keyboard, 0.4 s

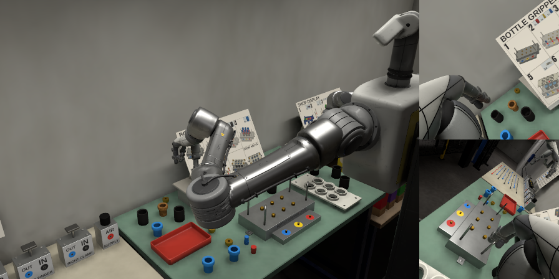R 478 794 1583, 0 100 0, -78 0 -63, 104, tips 9 -10 133, 26 112 135, 6 113 135, -11 43 71. L -79 678 1239, 0 100 0, 63 0 -78, 104, tips 9 10 133, 26 -112 135, 7 -112 135, -11 -43 72. Base. Camera 1016, 0 42 91, 100 1 0

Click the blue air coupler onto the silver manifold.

R> a14 f24 w72 e11 x24 thumb 3 12 -1 index 0 -10 -1 middle 0 -15 0 L> d52 f59 s1 e14 x24 thumb 3 -12 -1 index 0 10 0 middle 0 14 0
